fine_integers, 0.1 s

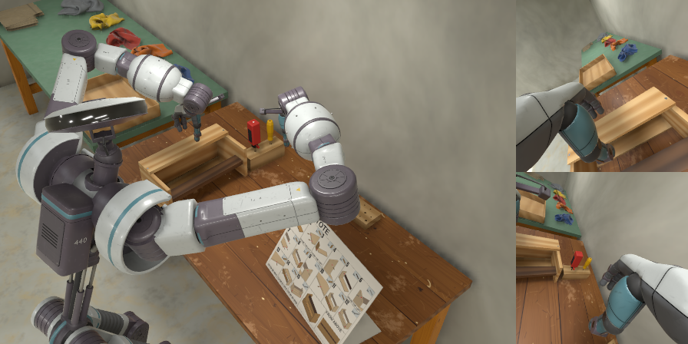R 758 -115 381, 5 2 -100, 79 61 6, 74, tips 21 10 153, 30 105 155, 6 105 154. L 626 261 285, 0 2 -100, -15 -99 -2, 72, tips 22 -12 153, 30 -104 154, 6 -104 154. Base. Camera -428 -1016 1500, 57 50 -66, 65 -76 -1
75794,-11547,38148,13731,27845,697,7436,2131,1028,15306,3015,10468,15501,606,10540,15421,62602,26083,28535,-31172,2307,-32,7159,2160,-1196,15294,2964,-10393,15433,608,-10397,15445,0,0,0

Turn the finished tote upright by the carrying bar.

73598,-16782,39047,14452,27475,547,7444,2147,1034,15307,3019,10485,15502,603,10538,15425,61789,21426,27935,-31220,2323,56,7164,2183,-1210,15295,2961,-10370,15446,608,-10418,15449,1,1,1
